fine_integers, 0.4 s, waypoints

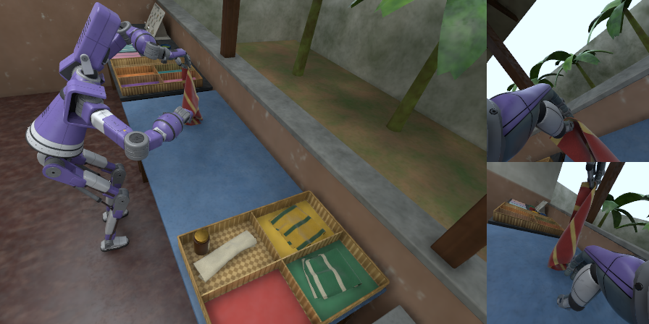R 504 -142 152, -1 33 -94, 59 76 26, 40, tips 15 20 124, 21 74 125, 4 75 125, -13 75 121. L 596 59 392, 51 13 -85, -82 -21 -53, 0, tips 15 -43 123, 21 -57 125, 4 -55 124, -13 -51 122. Base. Camera 168 -1398 1025, 39 64 -66, 89 -43 11
50361,-14182,15187,-9317,-28455,-4766,3953,1536,1992,12405,2099,7439,12525,356,7450,12526,-1265,7481,12141,59606,5913,39220,-20986,16386,-4715,0,1502,-4292,12253,2068,-5678,12542,354,-5456,12404,-1258,-5113,12155,0,0,0

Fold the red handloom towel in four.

50332,-14224,15206,-9260,-28468,-4746,3979,1499,2036,12408,2095,7370,12522,358,7455,12523,-1262,7414,12137,59523,5895,39215,-21050,16287,-4685,0,1714,-5363,11765,2030,-4716,12205,378,-5206,12295,-1258,-5106,12156,-2481,-4935,12
